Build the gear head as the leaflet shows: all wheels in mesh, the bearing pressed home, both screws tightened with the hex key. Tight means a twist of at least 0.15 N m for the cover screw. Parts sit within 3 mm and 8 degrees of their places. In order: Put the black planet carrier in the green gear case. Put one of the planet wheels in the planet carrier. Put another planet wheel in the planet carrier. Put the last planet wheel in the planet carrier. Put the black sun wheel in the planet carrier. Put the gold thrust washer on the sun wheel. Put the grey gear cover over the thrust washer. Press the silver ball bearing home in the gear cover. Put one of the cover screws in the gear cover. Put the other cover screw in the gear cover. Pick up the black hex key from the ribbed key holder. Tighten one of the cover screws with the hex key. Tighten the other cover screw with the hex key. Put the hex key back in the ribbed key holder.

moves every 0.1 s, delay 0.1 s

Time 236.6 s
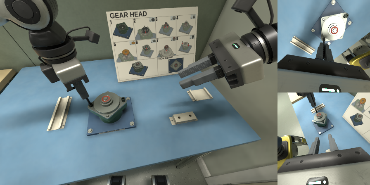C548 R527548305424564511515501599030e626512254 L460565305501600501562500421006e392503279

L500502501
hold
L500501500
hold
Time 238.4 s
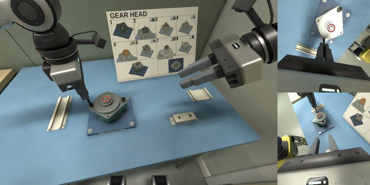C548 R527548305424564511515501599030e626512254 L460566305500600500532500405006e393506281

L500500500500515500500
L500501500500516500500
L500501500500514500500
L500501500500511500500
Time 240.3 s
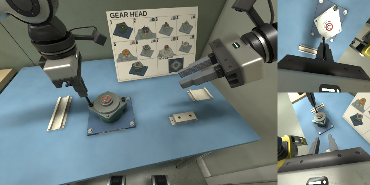C548 R527548305424564511515501599030e626512254 L460561305500600500533500406006e394503280

L513479503500464500500e513480502
L517483504500456500500e517478503
L519488504500452500500e518480504
L519492504500452500500e519483504
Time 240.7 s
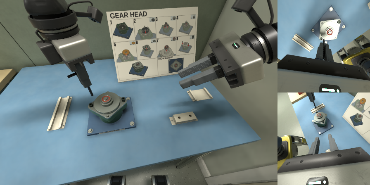C548 R527548305424564511515501599030e626512254 L467552306500600500580500440006e401494282

L519496504500452500500e519484504
L519498504500451500500e519484503
L519499504501451500500e520483502
L519500503501451500500e521484501
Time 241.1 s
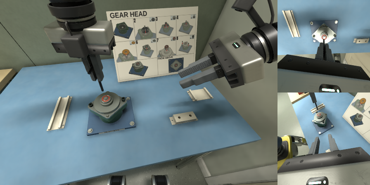C548 R527548305424564511515501599030e626512254 L476551308500600500599501510006e410486283

L519500503500451499500e521484500
L518500504500452499500e522485499
L517501504500455500500e521486499
L515502504500460500500e520488498
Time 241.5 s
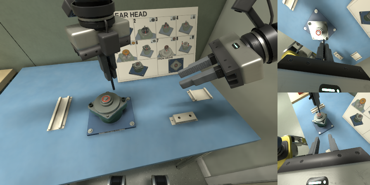C548 R527548305424564511515501599030e626512254 L484551310500600500567500575006e420480283

L510502502500471500500
L506503501501483500500
L502502500501493499500
L500502500
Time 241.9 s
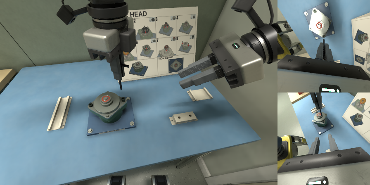C548 R527548305424564511515501599030e626512254 L488552311500600500534500594006e424477283

L500501500500500500500
L500500500
hold
hold
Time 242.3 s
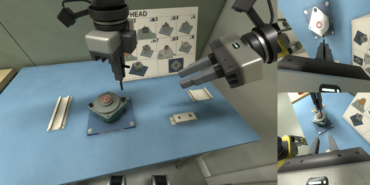C548 R527548305424564511515501599030e626512254 L488552311500600500534500594006e424477283

hold
L500506500
L500513499
L500517498
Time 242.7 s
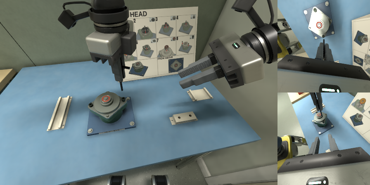C548 R527548305424564511515501599030e626512254 L488555310500600500534500594006e424478284

L499517498
L499515499
L499512500
L500509500
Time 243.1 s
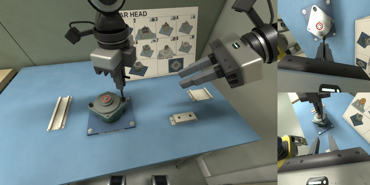C548 R527548305424564511515501599030e626512254 L488562310500600500534500594006e425480286

L500506500
L500504500
L500504500
hold
hold
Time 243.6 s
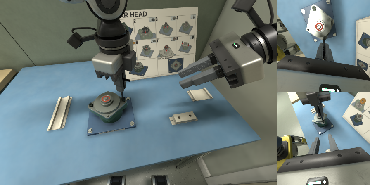C548 R527548305424564511515501599030e626512254 L488563310500600500534500594006e425481286

L503503500
L505502500
hold
hold
L501501500
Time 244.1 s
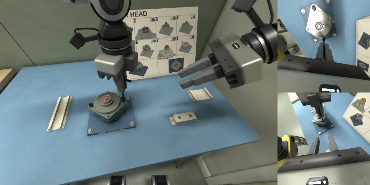C548 R527548305424564511515501599030e626512254 L489564310499600500534500594006e426481287

L500502500
hold
hold
hold
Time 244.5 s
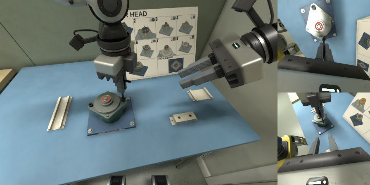C548 R527548305424564511515501599030e626512254 L488564310500600500534500594006e425481287

L500499499500521500500e497504503
L500499499500543500500e493510507
L500500499499551500500e491514508
L500500499499551500500e491516508
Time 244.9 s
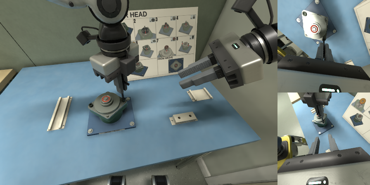C548 R527548305424564511515501599030e626512254 L488564310499600501576500565006e423485289

L500500499499551500500e491515508
L500500499499551499500e492514508
L500500499499551499500e493514507
L500500499500551500500e494514506
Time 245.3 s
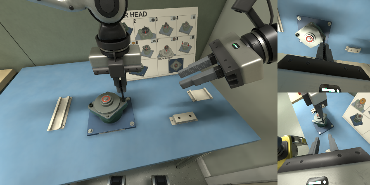C548 R527548305424564511515501599030e626512254 L488564309500600500600500492006e420491292

L500500499500551500500e495514506
L500500500499551500500e495513506
L500500500499551500500e496512505
L500500500499550500500e496512505
